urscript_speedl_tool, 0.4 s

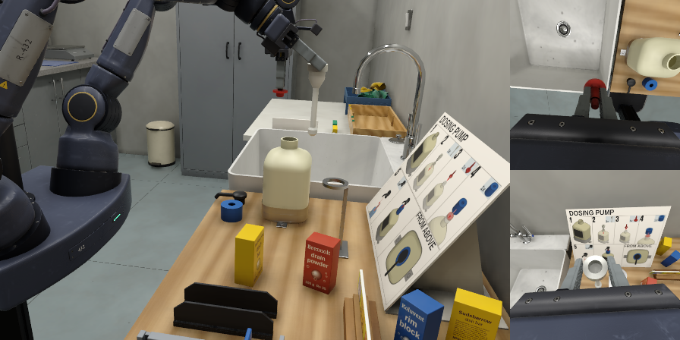R 130 78 870, 79 61 -6, -7 0 -100, 40. L 74 162 1156, 0 100 0, -18 0 -98, 14. Base. Camera 454, 1 34 94, 100 -3 0

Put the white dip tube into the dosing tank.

speedl(in_tool([-0.041, -0.124, -0.055, 0.12, 0.01, -0.09]), a=5) # right
rq_move(254) # right
speedl(in_tool([0.000, 0.000, 0.000, 0.00, 0.00, 0.00]), a=5) # left
rq_move(255) # left
set_base([0.000, 0.000, 0.000])
